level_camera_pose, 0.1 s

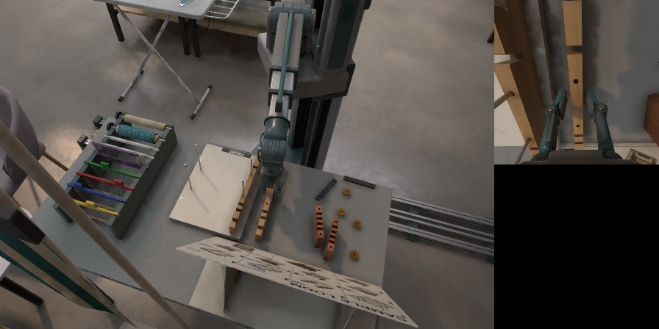R 74 1060 658, 1 100 -1, 96 -1 -27, 34. Base. Camera 1109, -1 81 59, 100 1 0
R519765414501600499596499473034 B500500500

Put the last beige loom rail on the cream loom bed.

R519765414501600499596499473000
